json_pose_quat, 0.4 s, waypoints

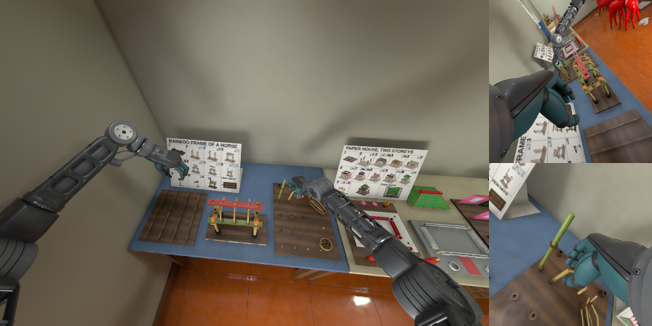R 690 -204 117, 0 5 -100, 96 26 1, 24, tips 15 27 124, 23 66 125, 7 66 125, -10 40 66. L 581 307 342, 1 0 -100, -10 100 0, 34, tips 15 -22 124, 24 -72 126, 7 -72 125, -10 -40 66. Base. Camera 237 7 855, 64 6 -76, 9 -100 0
{"right": {"position": [0.690, -0.204, 0.117], "rotation": [0.016, -0.607, -0.795, -0.019], "gripper": 0.024, "thumb": [0.015, 0.027, 0.124], "index": [0.023, 0.066, 0.125], "middle": [0.007, 0.066, 0.125], "ring": [-0.010, 0.040, 0.066]}, "left": {"position": [0.581, 0.307, 0.342], "rotation": [0.003, -0.049, 0.999, 0.001], "gripper": 0.034, "thumb": [0.015, -0.022, 0.124], "index": [0.024, -0.072, 0.126], "middle": [0.007, -0.072, 0.125], "ring": [-0.010, -0.040, 0.066]}, "base": [0.000, 0.000, 0.000]}

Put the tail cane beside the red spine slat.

{"right": {"position": [0.692, -0.204, 0.113], "rotation": [0.020, -0.603, -0.797, -0.024], "gripper": 0.019, "thumb": [0.015, 0.031, 0.124], "index": [0.023, 0.061, 0.125], "middle": [0.007, 0.061, 0.125]}, "left": {"position": [0.581, 0.307, 0.341], "index": [0.024, -0.071, 0.125]}}
